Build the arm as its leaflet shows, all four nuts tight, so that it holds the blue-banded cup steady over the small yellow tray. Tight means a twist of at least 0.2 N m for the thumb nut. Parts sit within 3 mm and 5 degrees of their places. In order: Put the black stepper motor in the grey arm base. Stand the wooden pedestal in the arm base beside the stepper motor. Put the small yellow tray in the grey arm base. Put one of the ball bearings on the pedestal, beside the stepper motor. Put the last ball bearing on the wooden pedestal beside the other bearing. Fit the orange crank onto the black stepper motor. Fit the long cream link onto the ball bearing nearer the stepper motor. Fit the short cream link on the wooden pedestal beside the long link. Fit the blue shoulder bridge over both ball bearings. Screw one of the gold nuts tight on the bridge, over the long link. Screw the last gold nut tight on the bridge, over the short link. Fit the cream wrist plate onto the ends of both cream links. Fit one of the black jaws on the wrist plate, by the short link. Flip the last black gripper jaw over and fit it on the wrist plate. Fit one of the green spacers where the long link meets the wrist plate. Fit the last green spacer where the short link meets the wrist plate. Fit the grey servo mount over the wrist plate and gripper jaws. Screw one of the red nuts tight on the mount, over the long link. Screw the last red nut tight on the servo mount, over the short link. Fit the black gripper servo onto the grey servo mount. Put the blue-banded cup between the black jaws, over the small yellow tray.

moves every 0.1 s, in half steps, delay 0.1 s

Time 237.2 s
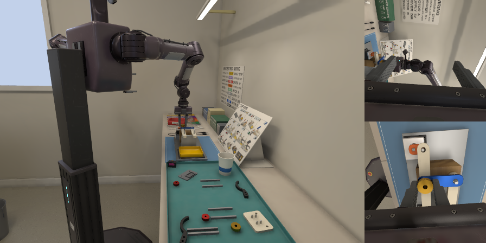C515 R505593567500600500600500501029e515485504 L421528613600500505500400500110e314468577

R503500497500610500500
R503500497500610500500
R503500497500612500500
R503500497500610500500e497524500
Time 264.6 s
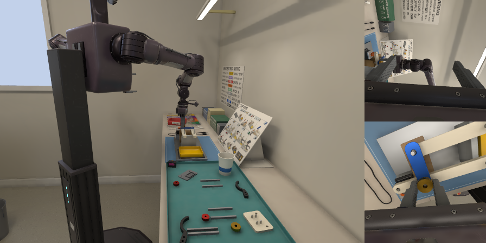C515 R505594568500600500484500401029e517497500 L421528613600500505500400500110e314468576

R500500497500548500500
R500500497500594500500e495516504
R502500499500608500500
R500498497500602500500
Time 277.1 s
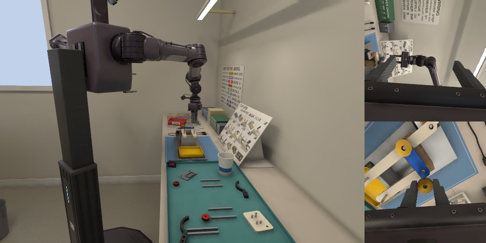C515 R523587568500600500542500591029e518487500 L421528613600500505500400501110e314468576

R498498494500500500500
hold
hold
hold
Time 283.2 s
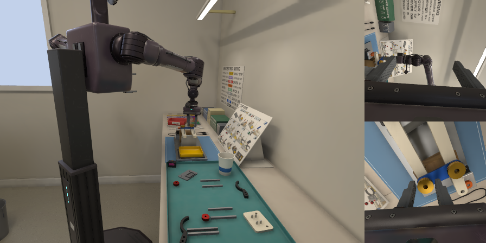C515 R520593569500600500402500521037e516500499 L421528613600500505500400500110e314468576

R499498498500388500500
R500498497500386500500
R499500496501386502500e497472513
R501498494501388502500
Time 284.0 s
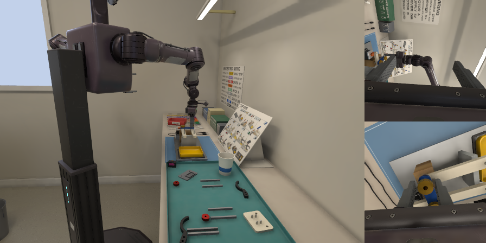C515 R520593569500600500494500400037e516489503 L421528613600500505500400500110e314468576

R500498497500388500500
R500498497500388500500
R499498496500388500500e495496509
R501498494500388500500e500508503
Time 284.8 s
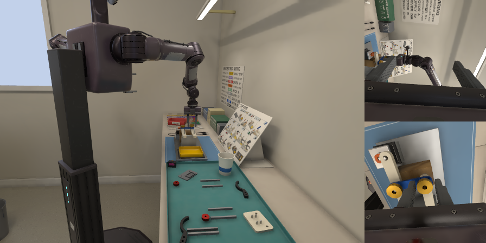C515 R520593569500600500600500508037e515484505 L421528613600500505500400500110e314468576

hold
R500500497501498502493
hold
hold
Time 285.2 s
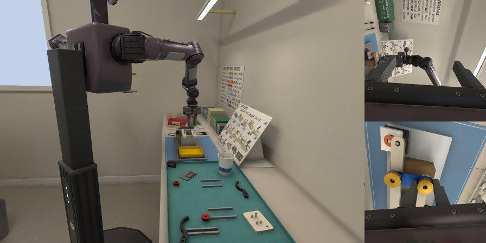C515 R520593569500600500593500536029e515484505 L421528613600500505500400500110e314468576

R502500496500500500493
R502500496500500500504
hold
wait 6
R503500497500548500500
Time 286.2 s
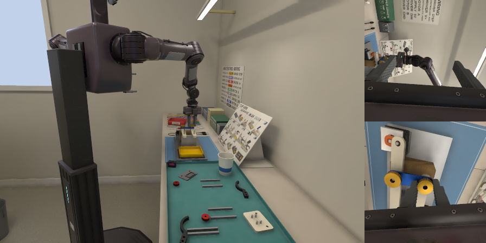C515 R520593569500600500593500537029e515484505 L421528613600500505500400500110e314468576

R503500497500594500500
R503500497500610500500
R505500496500612500500
R505500496500612500500
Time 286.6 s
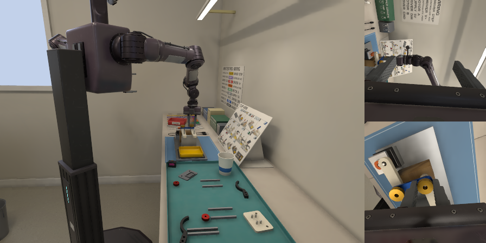C515 R520593569499600500593500463029e516490502 L421528613600500505500400500110e314468576

R505500496499612498500
R505500496500612497500
R505500496502612499500
R505500496500612500500
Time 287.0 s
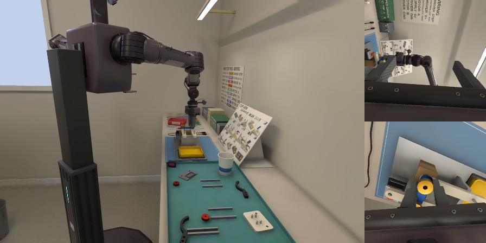C515 R520593569500600500544500410029e517494501 L421528613600500505500400500110e314468576

R503500495500612500500
R503500495500612500500
R503500495499612498500
R503500495499612498500
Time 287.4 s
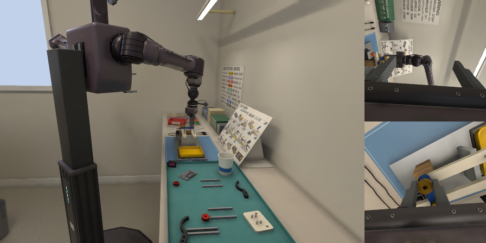C515 R520593569500600500463500407029e517500499 L421528613600500505500400500110e314468576

R503500495500612500500e494514502
R503500495500612500500
R502500493500612500500e497504505
R502500493500612500500
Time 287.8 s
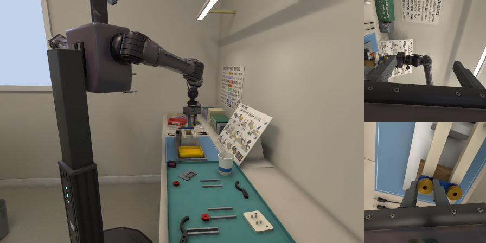C515 R520593569500600500406500465029e516504498 L421528613600500505500400500110e314468576

R502500493500610500500e497502505
R502500493500612500500
R501500494500612500500e496498508
R501500494500612500500
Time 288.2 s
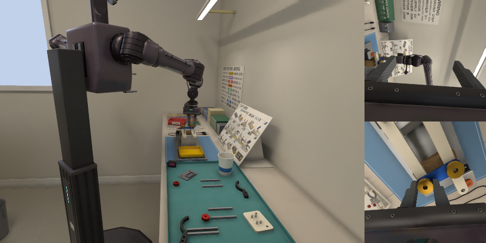C515 R520593569500600500411500546029e516505497 L421528613600500505500400500110e314468576

R502500496500604500510e495500507
R502500496500566500508
hold
R501498494500504500500
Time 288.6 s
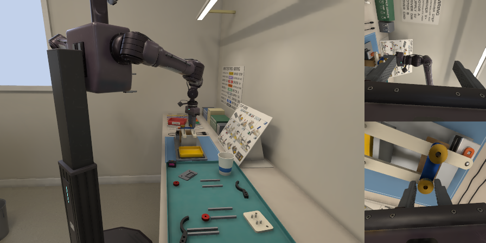C515 R520594569500600500453500588039e516504498 L421528613600500505500400500110e314468576

hold
hold
hold
hold
hold
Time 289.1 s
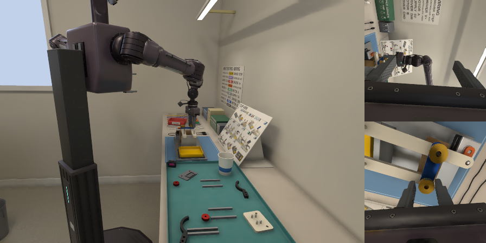C515 R520593568500600500453500588037e516504498 L421528613600500505500400501110e314468576

hold
R500500497500452500500
R499500498500404500500
R499498498500388500500
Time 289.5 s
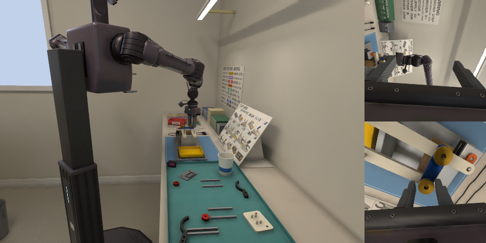C515 R520594568500600500433500574037e516504498 L421528613600500505500400500110e314468576

R499498498500388500500e498474514
R502498499500388500500
R500498497500388500500
R497498497500388500500
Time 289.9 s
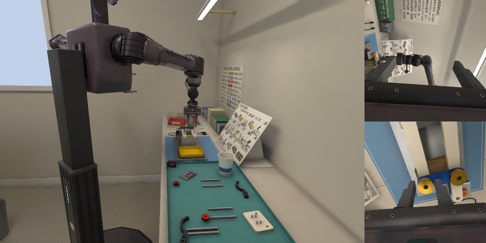C515 R520594569500600500400500498037e517499500 L421528613600500505500400501110e314468576

R500498497500388500500
R500498497500388500500e494474515
R499498496500386500500
R499498496500386500500
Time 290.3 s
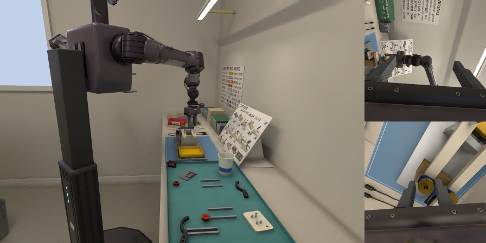C515 R520594569500600500436500423037e517494501 L421528613600500505500400500110e314468576

R500498497500388500500
R500498497500388500500e489472514
R500498497501388502500
R500498497500388500500
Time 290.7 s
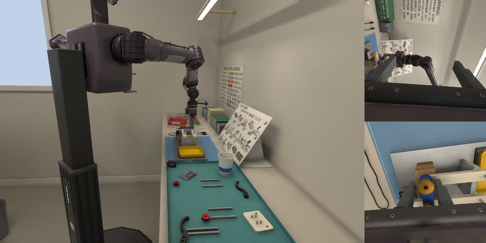C515 R520594569500600500527500404037e515486504 L421528613600500505500400500110e314468576

R499500496500388500500e490490510
R499498496500388500500e496500508
R501498494500388500500e498504504
R502498496501388502500e498506501
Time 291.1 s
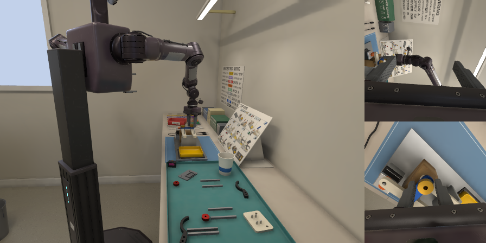C515 R520594569500600499585499448037e515484505 L421528613600500505500400500110e314468576

R500498497501388502500e496502501
R500498497500386500500e495502507
R497498497500394500493
R499498496500436500500e495500507
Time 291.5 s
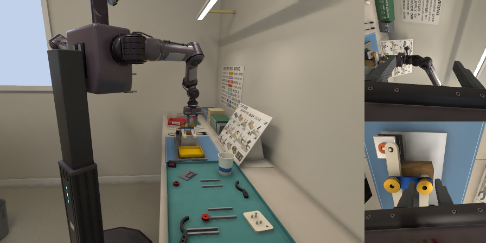C515 R520594569500600500596500530037e515484505 L421528613600500505500400501110e314468576

R500498497500478500500
R501502494500498500493
R502500496502500499493
hold
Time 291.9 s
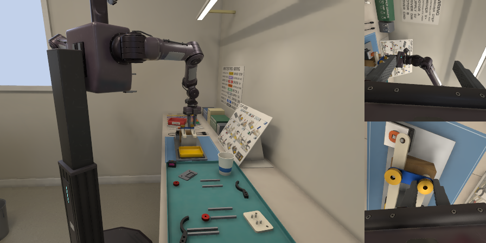C515 R520593569500600500588500547029e515484505 L421528613600500505500400500110e314468576

R502500496500502500493
R502500496500502500504
hold
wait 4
R502500496500548500500
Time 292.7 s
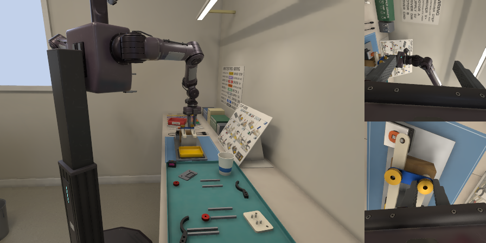C515 R520593569500600500588500547029e515484505 L421528613600500505500400500110e314468576

R503500497500594500500
R503500497500612500500
R503500497500614500500
R505500496502614499500
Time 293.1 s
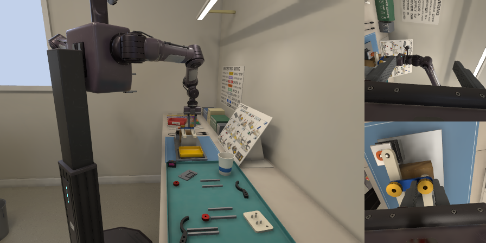C515 R520593569500600500598500482029e516490503 L421528613600500505500400500110e314468576

R503500495502614499500
R503500495500614500500
R503500495500614500500
R503500495500612500500
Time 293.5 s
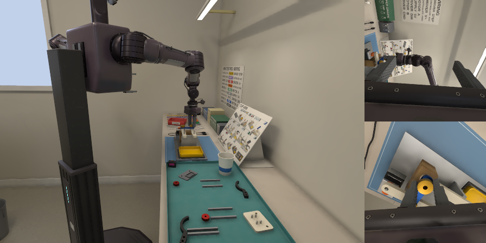C515 R520593569500600500560500420029e517494501 L421528613600500505500400501110e314468576

R503500495500614500500
R503500495500614500500e496518501
R503500495500612500500
R503500495499614498500
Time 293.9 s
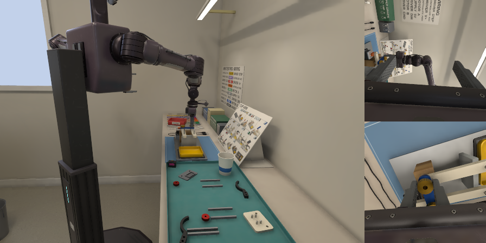C515 R520593569500600500479500402029e517499499 L421528613600500505500400500110e314468576

R502500493499614498500
R502500493500614500500
R501500494500614500500e495508504
R501500494500614500500
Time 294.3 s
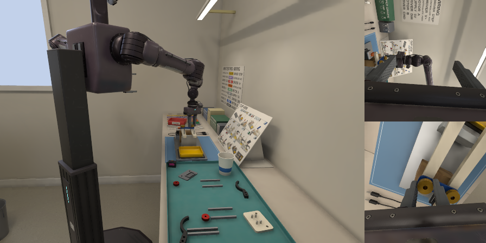C515 R520594569500600500413500451029e516504498 L421528613600500505500400501110e314468576

R501500494500612500500e496496508
R501500494500612500500
R501500494500612500500e496498508
R502500496500614500500e496496508
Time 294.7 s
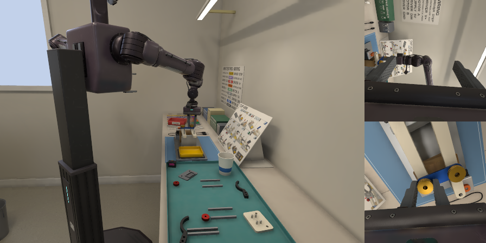C515 R520594569500600500406500534029e516504497 L421528613600500505500400500110e314468576

R502500496500606500510
R502500496500566500508
R502500496500524500500
hold
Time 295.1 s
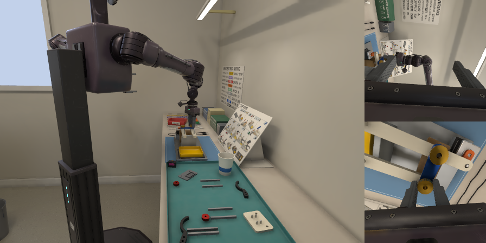C515 R519594569500600500451500587029e516505497 L421528613600500505500400500110e314468576

hold
R497500497500498500500
R497498497
hold
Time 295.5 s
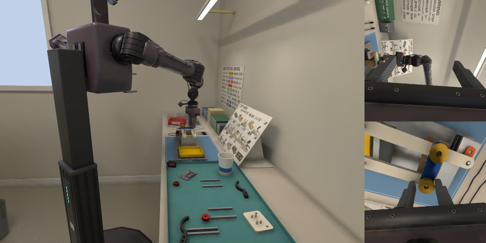C515 R520594568500600500452500588037e516505497 L421528613600500505500400500110e314468576

hold
hold
hold
R500498497500452500500e499482511
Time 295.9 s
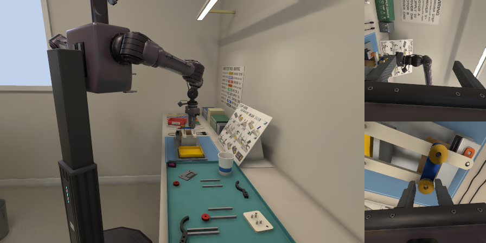C515 R520594568500600500452500588037e516505498 L421528613600500505500400500110e314468576

R500498497500406500500
R499498498500390500500
R499498498500388500500
R500498500500386500500
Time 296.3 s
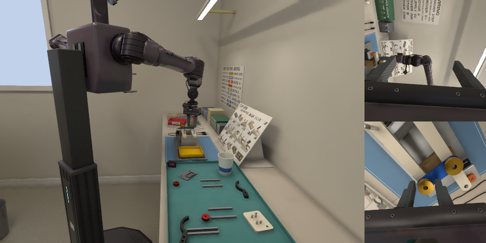C515 R520594569500600500408500539037e516502499 L421528613600500505500400500110e314468576

R500498497500386500500
R500498497500388500500e496474514
R499498496500388500500
R500498497501386502500
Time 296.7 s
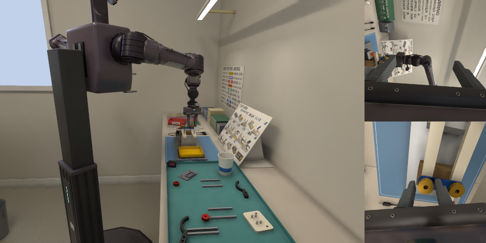C515 R520594569500600500410500456037e516497500 L421527613600500505500400500110e314468576

R500498497501388502500
R499498496500388500500e493474513
R499500496500388500500
R500498497502388499500
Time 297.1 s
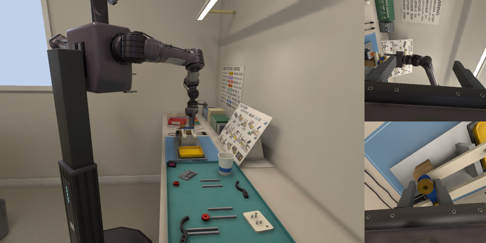C515 R520594569500600500475500403037e516491502 L421528613600500505500400500110e314468576

R500498497502388499500e490468516
R499498496500388500500e490478516
R499498496500388500500
R499500496500388500500e495498509
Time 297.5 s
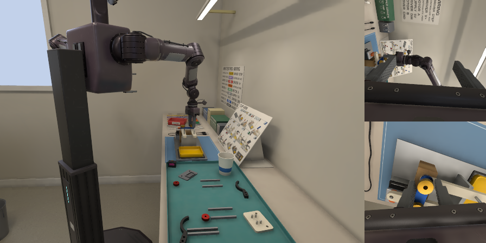C515 R520594569500600500556500417037e515485505 L421528613600500505500400500110e314468576

R502498496500388500500e497506503
R502498496500388500500e498506504
R500498497500386500500e495506504
R500498497500386500500e497506505
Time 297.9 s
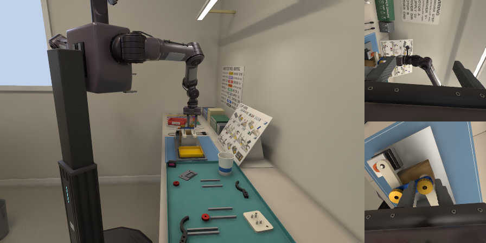C515 R520594569500600500599500489037e515484505 L421527613600500505500400500110e314468576

R499500496500396500493
R499498496501436502500
R500496497500476500500e497504505
R499500496500496500500
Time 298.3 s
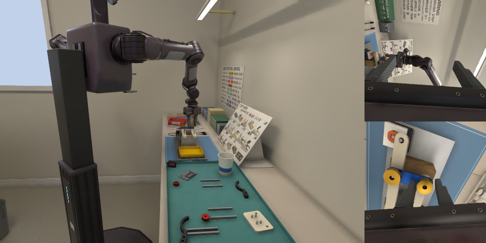C515 R520594569500600500588500548031e515483505 L421528613600500505500400501110e314468576

R502500496500502500493
hold
R500498497500500500493
R500498497500500500504
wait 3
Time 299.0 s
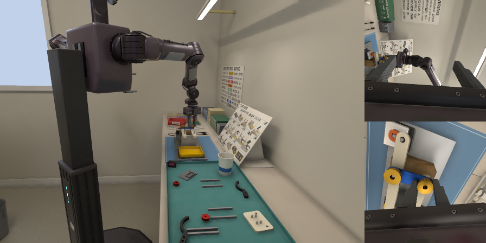C515 R520594569500600500588500548029e515484505 L421528613600500505500400500110e314468576

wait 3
R502498496500548500500
R503498497500596500500
R503498497500612500500
R503498497502612499500
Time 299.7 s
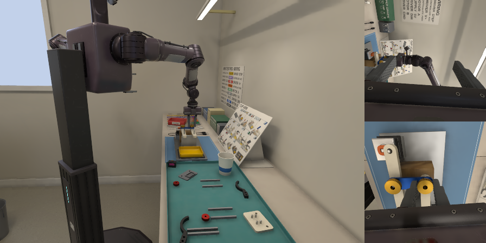C515 R520594569500600499600500493029e516489503 L421528613600500505500400500110e314468576

R503498497502614499500
R503498497502614499500
R505498496502614499500
R505498496500614500500
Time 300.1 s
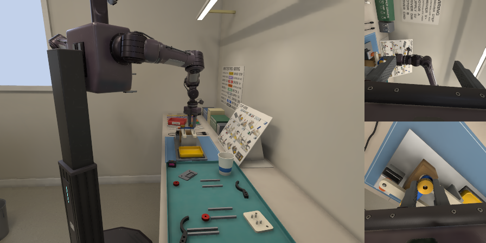C515 R520594569500600500569500427029e517493501 L421528613600500505500400500110e314468576

R505498496500614500500
R503498495502612499500
R503498495500614497500e496516501
R503498495500614500500
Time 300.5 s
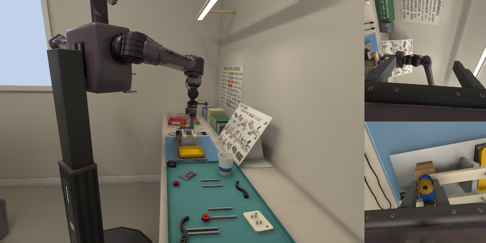C515 R520594569500600500479500402029e517500499 L421528613600500505500400500110e314468576

R503498495500612500500
R503498495500614500500
R503498495500614500500
R502498493499614498500e493506508
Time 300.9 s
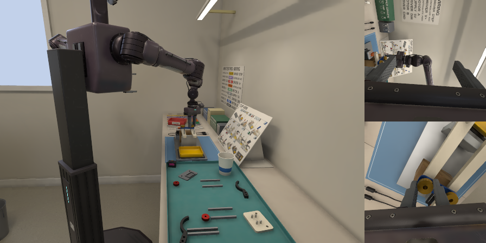C515 R520594569500600500418500443029e516503498 L421528613600500505500400500110e314468576

R502498493499614498500e496496508
R502498493500614500500e496498508
R501498494500614500500e496496508
R501498494500614500500
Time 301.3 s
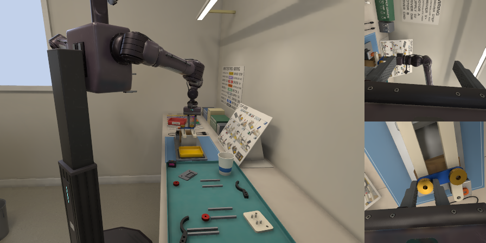C515 R520594569500600500403500525029e516504498 L421528613600500505500400500110e314468576

R501498494500612500500e497498505
R501498494500604500510
R501498494500566500508
R501498494500524500500
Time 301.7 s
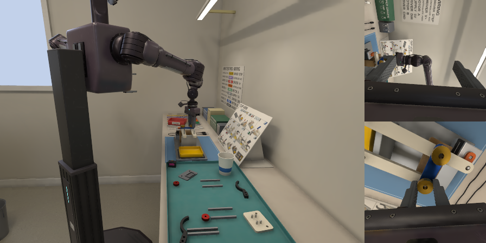C515 R520594569500600500449500586029e516505498 L421528613600500505500400501110e314468576

hold
hold
hold
hold
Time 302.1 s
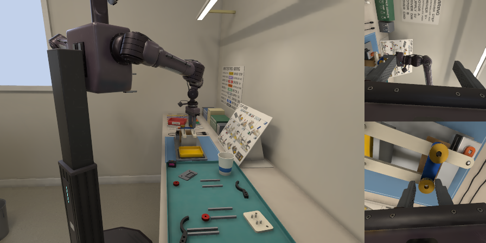C515 R520594568500600500453500588037e516505497 L421528613600500505500400500110e314468576

hold
hold
R500498497500452500500
R500498497500404500500
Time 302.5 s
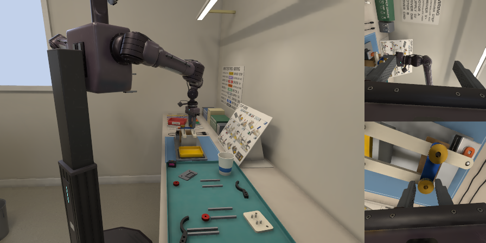C515 R520594569500600500449500586037e516505498 L421528613600500505500400501110e314468576

R499498498500388500500e498476514
R499496498500388500500
R500496497500388500500
R500498497500388500500
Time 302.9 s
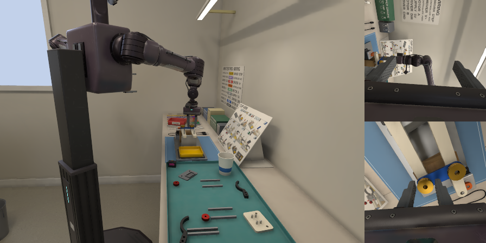C515 R520594569500600500402500519037e517501499 L421528613600500505500400501110e314468576

R499498498500388500500
R500498497500388500500e494472512
R500498497500388500500
R500498497500386500500
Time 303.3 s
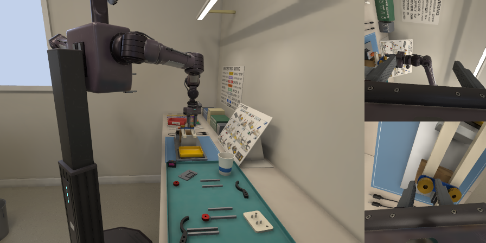C515 R520594569500600500421500438037e517496501 L421527613600500505500400500110e314468576

R499500496500386500500
R499498496500388500500
R500498497501388502500e491470515
R500498497501388502500
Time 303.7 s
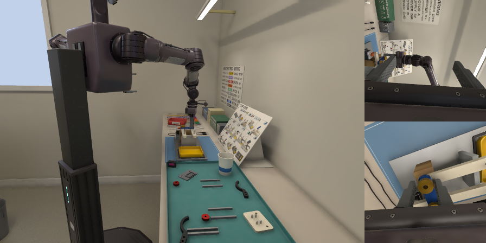C515 R520594569500600500506500400037e516488503 L421528613600500505500400500110e314468576

R499498496500388500500
R499498496502388499500e494484512
R500498497500388500500e497498505
R502498496500388500500e497504505 Le500506500
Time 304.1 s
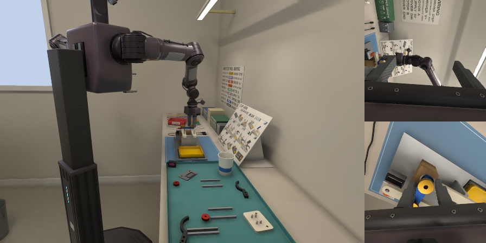C515 R520594569500600500572500431037e515484505 L421528613600500505500400500110e314468576

R499498496500386500500e497506503
R500498497501388502500e496500508
R498502494500388500500e498504507
R500496497500396500493e497504505
